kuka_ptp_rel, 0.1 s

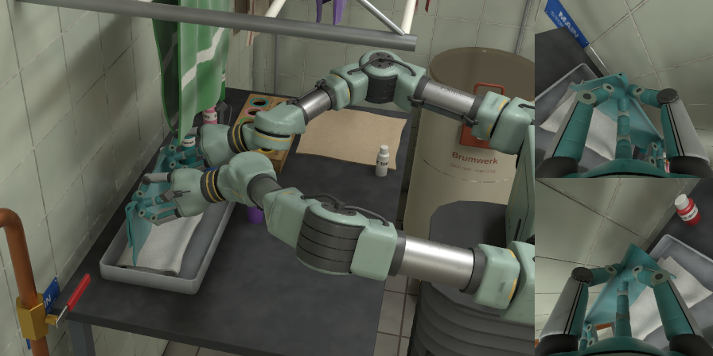R joints 98 21 -105 78 -164 64 66, 791 -115 155, 91 -1 -42, -42 -1 -91, 0, tips 0 -10 144, 0 4 139, -9 3 143. L joints 103 13 -113 74 -158 61 74, 791 62 159, 90 -1 -43, 43 -1 90, 1, tips 0 13 145, 6 -3 142, -4 -3 141. Torso joints 172. Base. Camera 314 1123 1027, 18 -80 -57, -97 -23 3

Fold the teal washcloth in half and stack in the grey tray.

R: PTP_REL {A1 -0.83, A2 -1.05, A3 0.66, A4 -3.50, A5 0.74, A6 -2.43, A7 -0.81}
R: GRIP(22.1)
L: PTP_REL {A1 -1.14, A2 -1.34, A3 0.57, A4 -3.82, A5 0.17, A6 -1.80, A7 -0.58}
L: GRIP(23.4)
